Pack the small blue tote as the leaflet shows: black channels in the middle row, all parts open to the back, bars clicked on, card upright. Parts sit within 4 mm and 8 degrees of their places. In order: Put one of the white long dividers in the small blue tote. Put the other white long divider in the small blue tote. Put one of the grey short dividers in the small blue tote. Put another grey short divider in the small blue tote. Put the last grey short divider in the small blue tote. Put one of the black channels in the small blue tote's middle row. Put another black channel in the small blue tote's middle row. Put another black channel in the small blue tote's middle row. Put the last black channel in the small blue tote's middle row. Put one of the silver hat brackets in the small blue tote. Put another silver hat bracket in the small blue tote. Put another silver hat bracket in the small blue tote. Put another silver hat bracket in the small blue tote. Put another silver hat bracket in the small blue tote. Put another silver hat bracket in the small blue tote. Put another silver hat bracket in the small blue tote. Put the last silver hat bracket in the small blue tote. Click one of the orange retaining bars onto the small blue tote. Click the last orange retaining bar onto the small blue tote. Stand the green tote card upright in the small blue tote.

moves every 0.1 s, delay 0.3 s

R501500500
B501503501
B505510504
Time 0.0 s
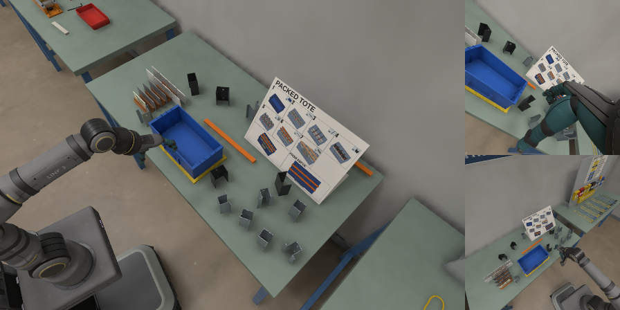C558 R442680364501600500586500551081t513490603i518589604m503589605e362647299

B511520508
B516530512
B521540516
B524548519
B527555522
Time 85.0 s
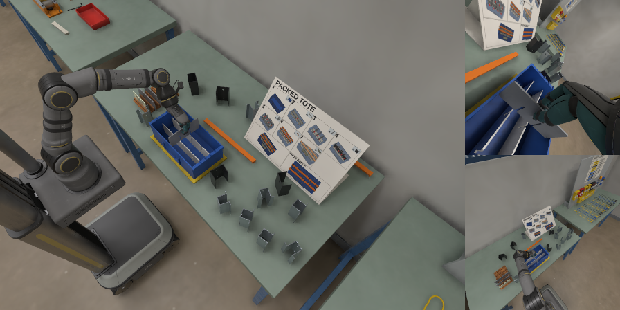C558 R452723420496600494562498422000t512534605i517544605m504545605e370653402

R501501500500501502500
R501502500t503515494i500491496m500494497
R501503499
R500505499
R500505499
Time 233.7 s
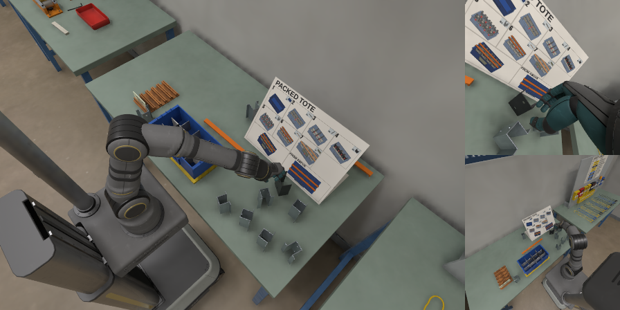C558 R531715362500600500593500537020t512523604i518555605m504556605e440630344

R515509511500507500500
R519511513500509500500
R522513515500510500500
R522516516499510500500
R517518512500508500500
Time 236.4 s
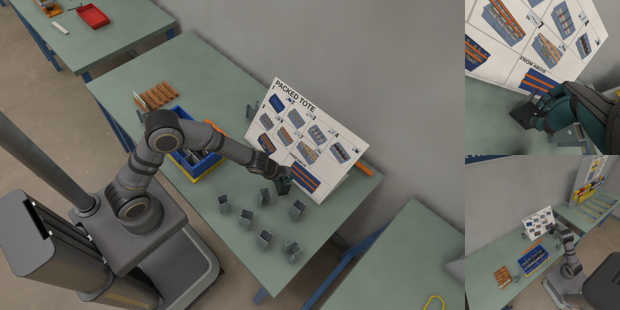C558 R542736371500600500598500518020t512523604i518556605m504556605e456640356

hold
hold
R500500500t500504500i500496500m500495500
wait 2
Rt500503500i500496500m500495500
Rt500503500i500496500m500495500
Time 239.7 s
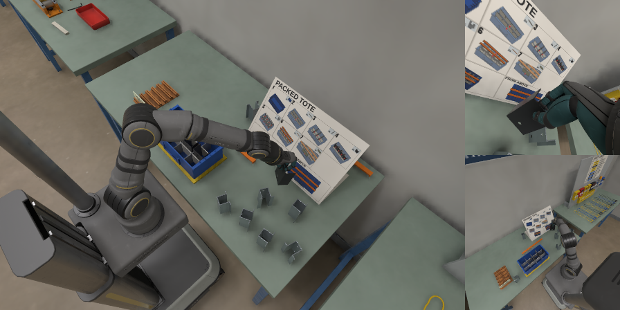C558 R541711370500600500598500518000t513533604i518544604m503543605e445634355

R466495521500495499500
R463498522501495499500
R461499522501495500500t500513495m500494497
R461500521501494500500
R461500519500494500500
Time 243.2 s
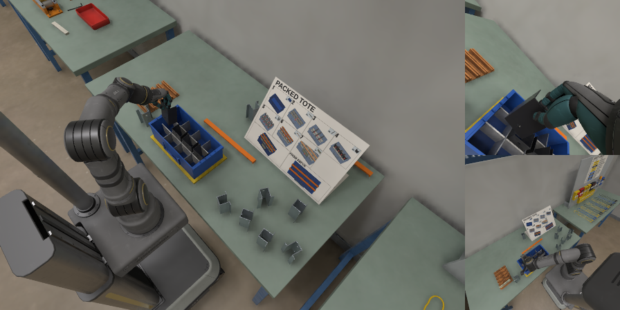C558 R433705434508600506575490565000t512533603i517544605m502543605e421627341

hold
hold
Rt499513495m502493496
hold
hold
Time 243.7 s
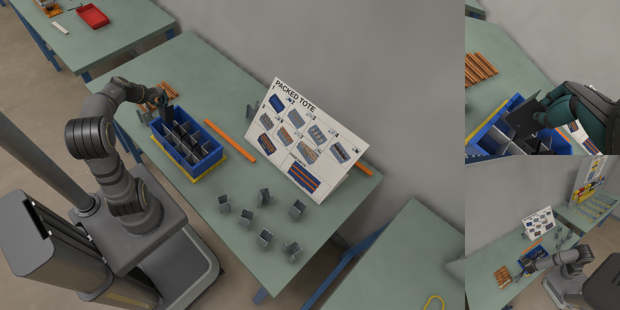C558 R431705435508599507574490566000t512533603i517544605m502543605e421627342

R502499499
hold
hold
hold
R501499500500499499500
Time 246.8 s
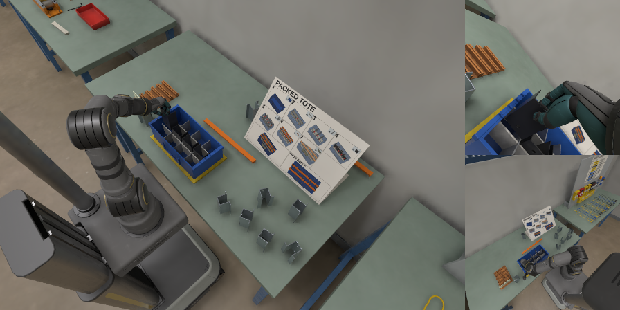C558 R431718436516598511566481573000t512533604i517544605m502542605e419628350

R501506499
R501506499
R501505499
R501505499
R501498499
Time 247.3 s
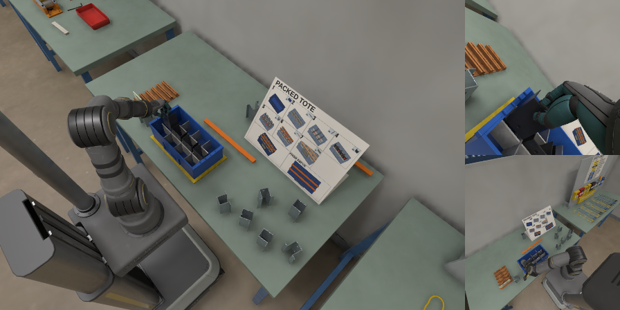C558 R431721436517598512565480574000t512533604i517544605m502543605e419629351

hold
hold
hold
hold
hold
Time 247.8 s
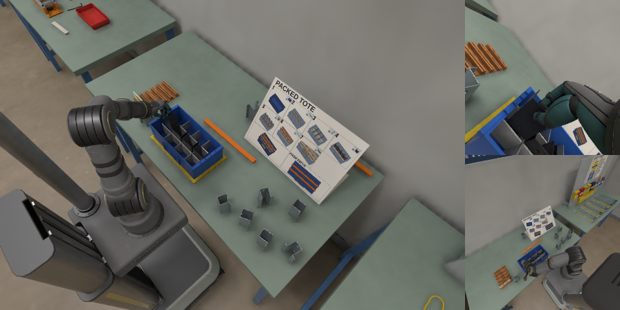C558 R431722436518598512565479573000t512533603i517544605m502543605e419629352

R501498500
R501497500
R501495500
R501494500501500501500
R501495499502499502500
R501496499502499503500
R501497499502499503500
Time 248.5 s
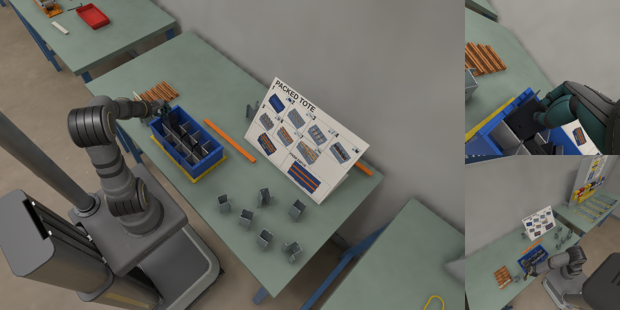C558 R431721436518598512565479573000t512533603i517544605m502543605e419629351

R500497500503499503500
R500497500503499504500
R501497500503499504500
R501497499502500503500
R502498499502500502500
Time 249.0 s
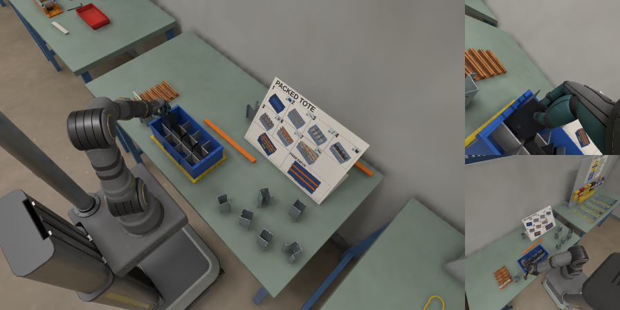C558 R430719436513598516564479574000t512533603i517544605m502543605e419628349

hold
hold
hold
hold
R500501500
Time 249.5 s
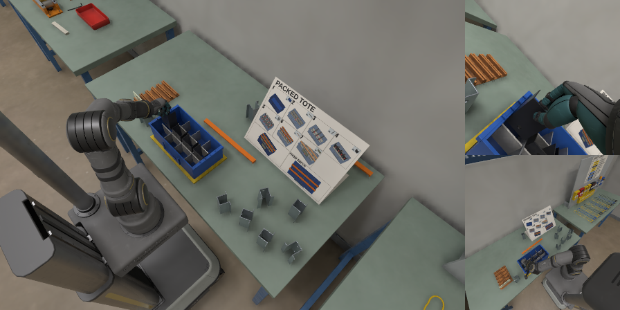C558 R430719436510598519565480573000t512533603i517544605m502543605e420628347

R500503500
R500505499
R501506499
R501506499
R501505500
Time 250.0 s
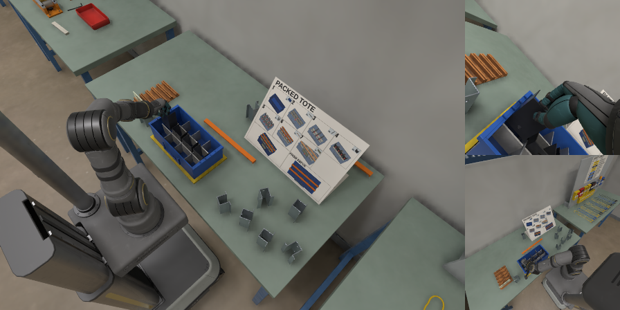C558 R430719437510598519565480573000t512533603i517544605m502543605e420628348

R501499500
hold
hold
hold
Rt499513495m502494497
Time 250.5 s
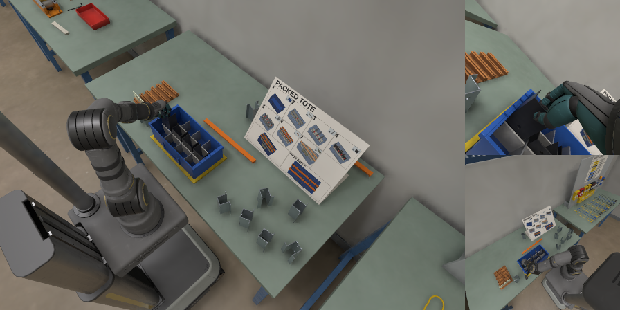C558 R430721436510598519565479573000t511533603i517544605m502543605e420628349

hold
hold
R501499500
R501498500
R501497500
R502497499499500499500
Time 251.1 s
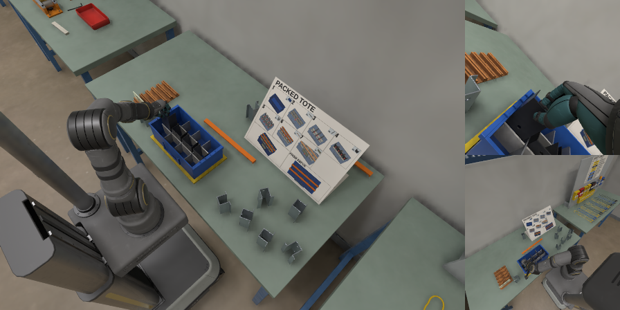C558 R430721436510598519565480573000t511533603i517544605m504543605e420628349

hold
R502498498499500499500
hold
hold
hold
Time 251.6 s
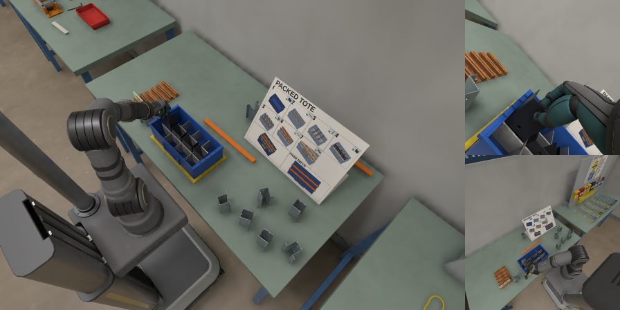C558 R430720436510598518565480574000t511533603i517544605m504543605e420628348

R501499499500501500500
R502499499500502499500
R502499499500503499500
R502499500501504499500
R501499500501504500500
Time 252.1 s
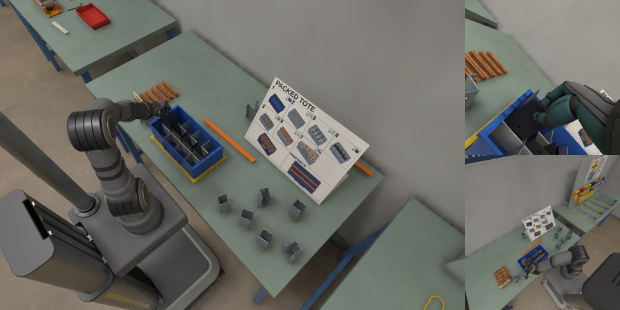C558 R431720436511598517565480573000t511533603i517544605m504544605e420628348

R502499500t500512495m500493496
R502499499500502500500
hold
hold
hold
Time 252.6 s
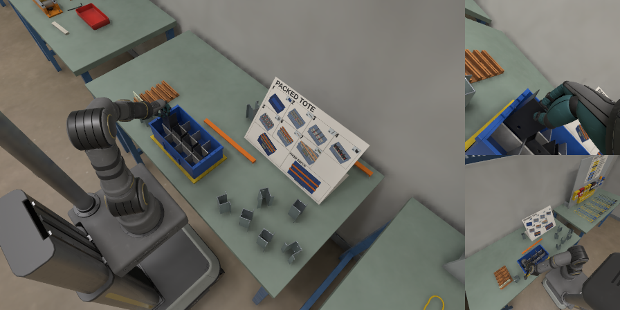C558 R431720436513598518568479570000t511533603i517544605m504543605e419628349

R501500500
R501502500
R501504500
R501505500
R501505500
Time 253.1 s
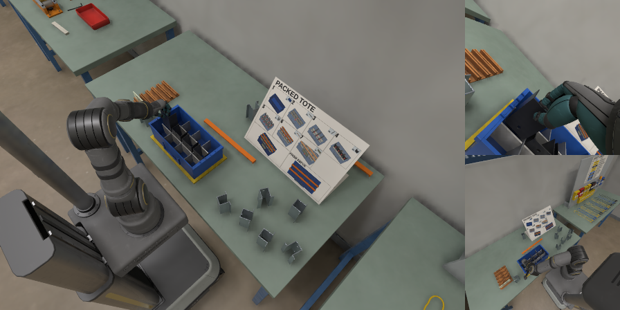C558 R431720436513598517569479569000t511533603i517544605m504543605e419628349

R501505499
R501505499t501513495
R501505500
R500505500
R500505500
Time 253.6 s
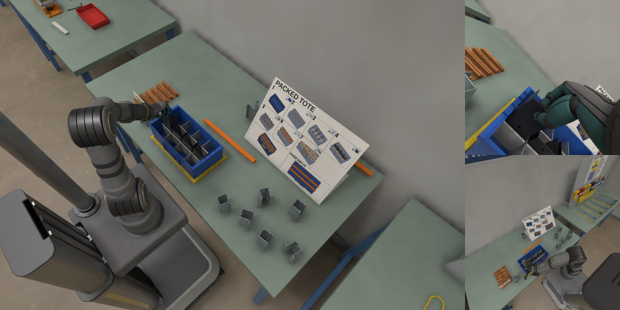C558 R431723436513598517569479569000t511533603i517544605m504543605e419629351

R501506499
R501506499
R502506499
R501505500
R501504500
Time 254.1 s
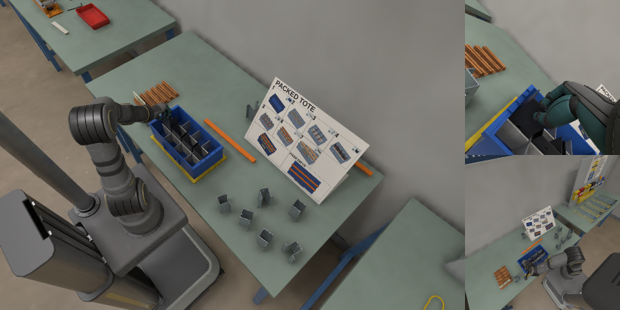C558 R431725436513598517569478569000t512533603i517544605m504543605e419629353

R501505500
R501505499
R502505499
R502504499
R501504500
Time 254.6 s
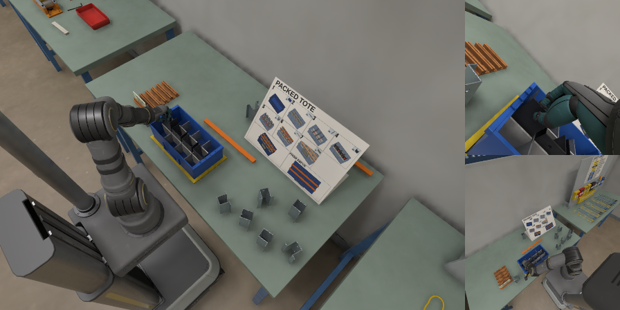C558 R431728436513598517569479569000t512533603i517544605m504543605e418630355

R500504500
R500504500
R501505499
R501505499
R501504499
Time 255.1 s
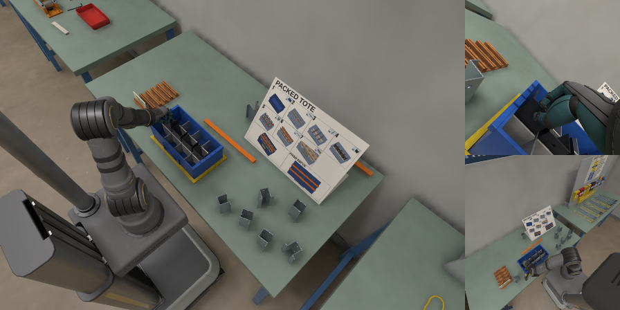C558 R431730436513598517569479569000t512533603i517544605m504543605e418630357

hold
hold
R501499500
hold
hold
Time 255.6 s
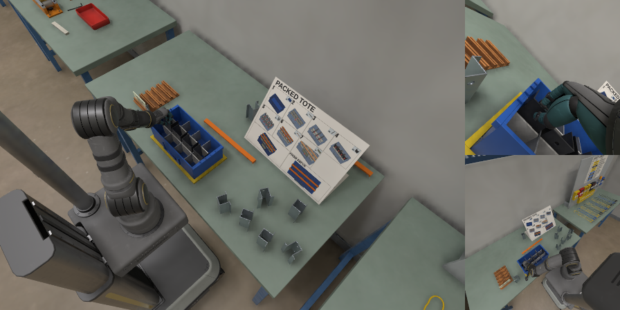C558 R431732436513598517569479569000t512533603i517544605m504543605e418631359

hold
Rt502512495
R501500500
R501502500
R501503500
R501503500
R501503499
R500503499
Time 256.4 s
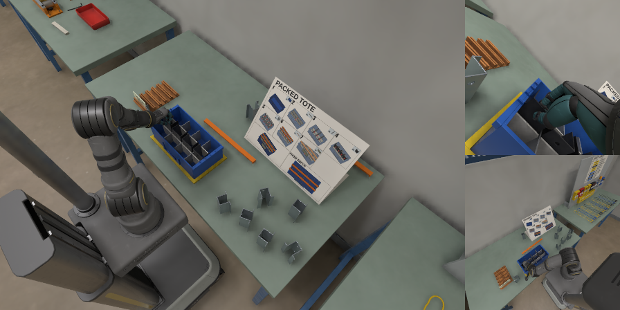C558 R431733436513598517569479569000t512533603i517544605m504543605e417631359

R500503499
R500503499
R501503499
R501503499
R501503500
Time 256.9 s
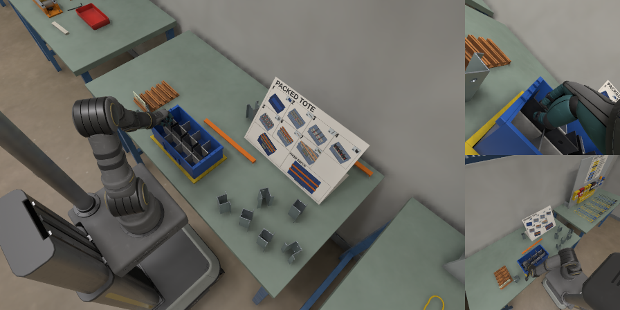C558 R431734436513598517569479569000t512533603i517544605m504543605e417632361

R502503500
R501499500
hold
hold
hold
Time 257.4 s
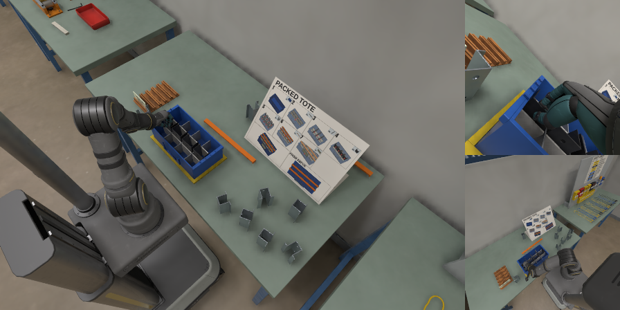C558 R430736436513598518569478569000t512533603i517544605m504543605e417632362

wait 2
Rt500511496m500494498
Rt500505499i500496499m500497499
Rt500499500i500501500m500500499
Rm500501500
Rt500499500i500502500m500502500
Rt500498500i500502500m500502500
Rt500497500i500503500m500503500
hold
Ri500503500m500505500
Ri500503500
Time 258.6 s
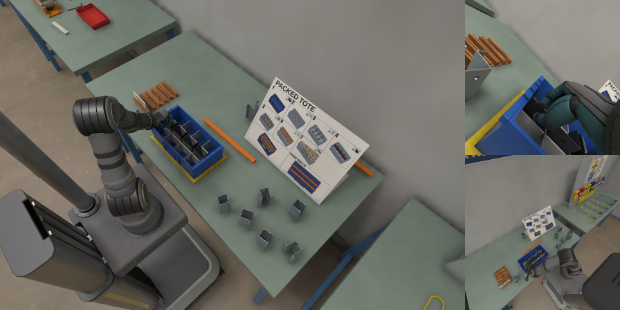C558 R430736436513598517569478569002t512531604i517547605m504545605e417632362

Rt500499501i501502500
Ri501502500m500502500
hold
hold
R501499500
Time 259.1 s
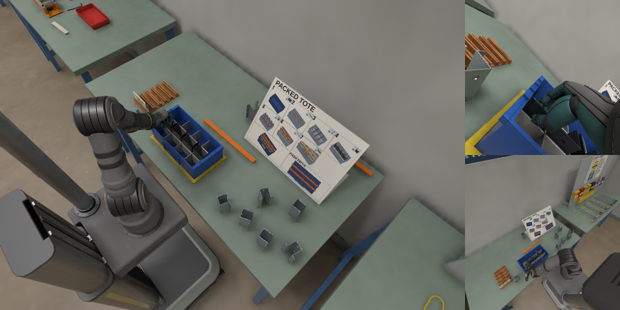C558 R430736436513598517569478569011t512528604i517551605m504551605e417632362

R501497500
R501493499
R501490499
R502488499
R502487500
R502486500
R501487500
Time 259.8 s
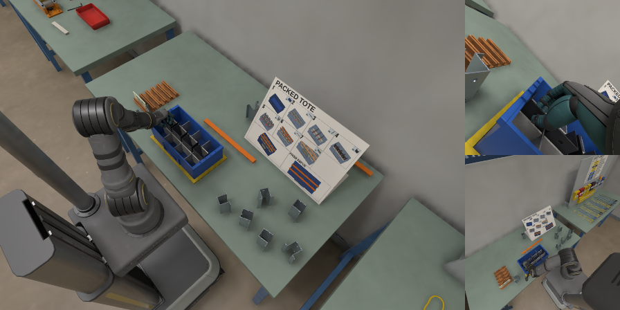C558 R430734436513598518569478569011t512527605i518552605m504552605e417632360

R501491500
R501495500
hold
hold
hold
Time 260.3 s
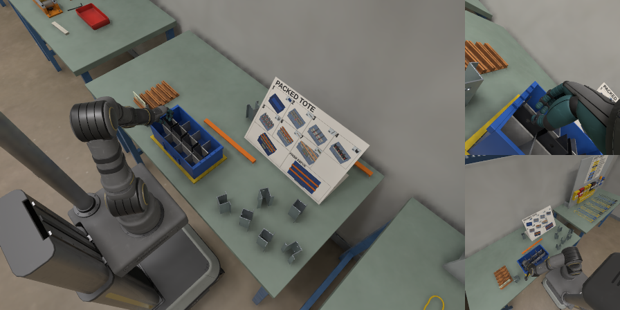C558 R431729436513598518569478569011t512527605i518552605m504552605e418630356

R501497500t501497500i500502500m500503500
R501494499t501491500i500508500m500508500
R500488499t500486500i500513500m500513500
R499484499499500501500t500483500i500517500m500517500
R496481502499500502500t500487500i500513500
R493482506498501503500
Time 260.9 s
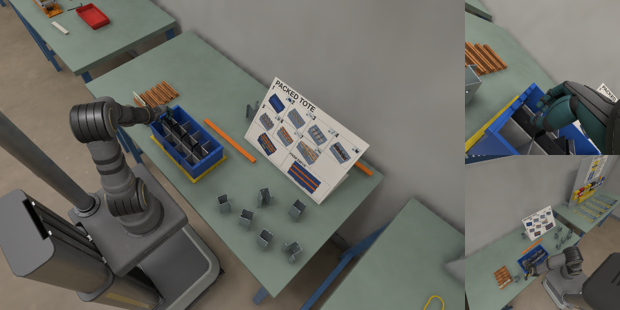C558 R431727436513598517569478569021t513523605i518556605m504556605e418630355

R485487512495503504500
R477494517493505506500
R470498521491506508500
R467499523490506509500
R467498523490506510500
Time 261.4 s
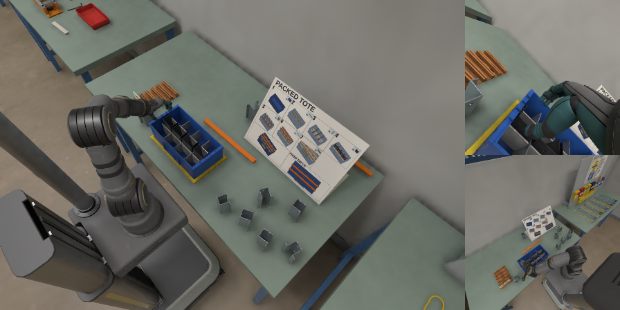C558 R427720438510599513571484568051t513508605i518571605m504571605e419629351

R467499523490506510500
R469500523491506509500
R472502522492505508500
R479508516494504506500
R488514510496502504500
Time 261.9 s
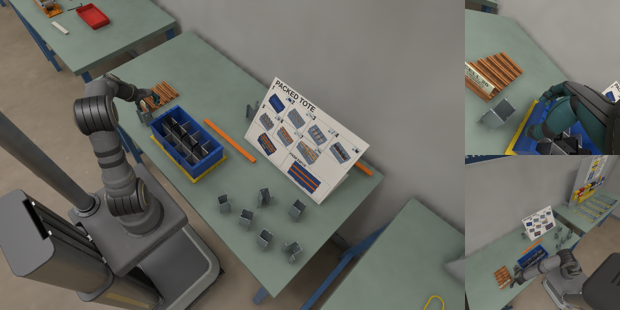C558 R412720448497600498578504562051t513507605i518571605m504571605e416633363

R495517504
R499517501500500501500
R501513500
R501509499
hold
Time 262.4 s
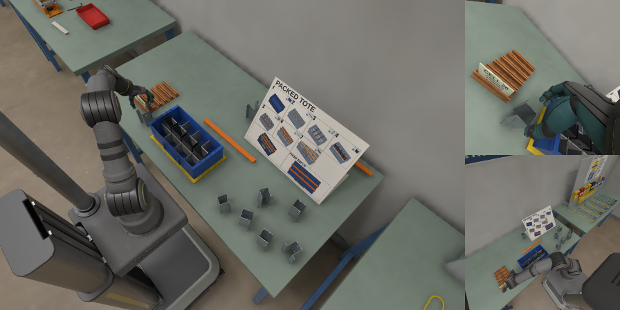C558 R404724454490599491580514558051t513507605i518571605m504571605e414639374

hold
R502500500
hold
hold
R501500500
R501501500
